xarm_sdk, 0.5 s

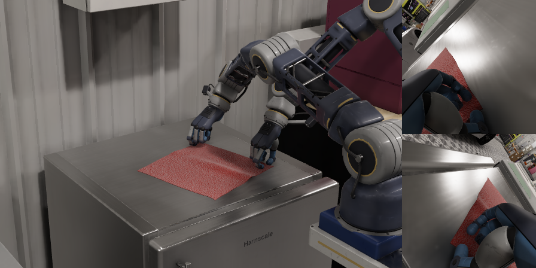R 603 82 -2, -1 5 -100, -23 97 5, 10, tips 14 23 90, 14 56 91, 5 37 63, -8 33 55. L 826 134 -2, 9 7 -99, 23 -97 -4, 10, tips 14 -23 91, 14 -55 92, 5 -37 62, -9 -33 55. Camera -580 1171 745, 74 -55 -38, -59 -80 1
right.set_servo_cartesian([603.4, 81.8, -1.7, 177.1, 0.1, -166.9])
right.set_gripper_position(108)
right.move_thumb(14.0, 23.2, 90.1)
right.move_index(14.4, 55.6, 91.3)
right.move_middle(5.1, 36.5, 62.6)
right.move_ring(-8.3, 33.4, 55.4)
left.set_servo_cartesian([826.2, 134.0, -1.9, -177.5, -6.2, 13.2])
left.set_gripper_position(108)
left.move_thumb(14.2, -23.3, 90.6)
left.move_index(14.5, -55.3, 91.7)
left.move_middle(5.4, -37.1, 62.4)
left.move_ring(-8.7, -33.5, 55.3)

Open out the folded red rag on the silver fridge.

right.set_servo_cartesian([603.1, 82.0, -3.5, 177.0, 0.0, -166.9])
right.set_gripper_position(74)
right.move_thumb(14.4, 21.6, 89.8)
right.move_index(15.1, 47.5, 91.4)
right.move_middle(5.2, 36.6, 62.9)
right.move_ring(-8.3, 33.3, 55.4)
left.set_servo_cartesian([825.7, 134.6, -3.8, -177.3, -6.1, 13.1])
left.set_gripper_position(71)
left.move_thumb(14.2, -22.1, 90.8)
left.move_index(15.8, -47.2, 91.9)
left.move_middle(5.4, -37.2, 62.4)
left.move_ring(-8.8, -33.5, 55.3)
